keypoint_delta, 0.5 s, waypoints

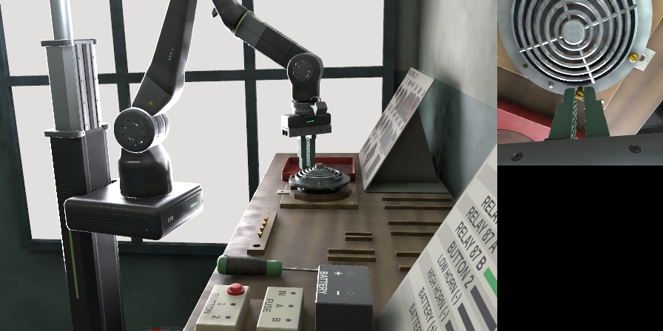R 128 309 1299, 0 100 0, -93 0 -36, 8. Base. Camera 378, -1 23 97, 100 4 0

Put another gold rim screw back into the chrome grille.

R499503499494500498508500503 B500500500
